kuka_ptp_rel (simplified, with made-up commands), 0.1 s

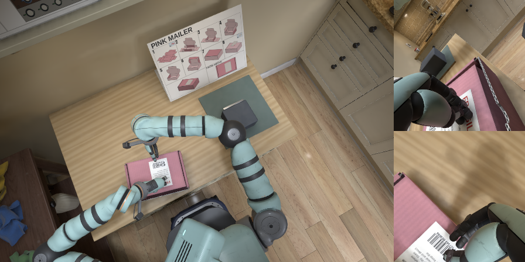R joints 114 33 -83 73 154 -111 114, 477 29 995, -74 17 -66, 64 -15 -76, 12, tips 12 27 104, 18 52 105, 4 51 105. L joints 80 67 -58 135 -105 58 163, 374 50 952, 6 -12 -99, -7 99 -12, 0, tips 11 -48 100, 17 -37 102, 3 -40 103. Torso joints 179. Base. Camera 262 -54 1940, 24 -12 -96, -45 -89 0

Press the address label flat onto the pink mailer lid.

R: PTP_REL {A1 0.19, A2 -0.02, A3 -0.03, A4 -0.52, A5 0.37, A6 -0.42, A7 -0.16}
R: GRIP(11.7)
L: GRIP(0.4)
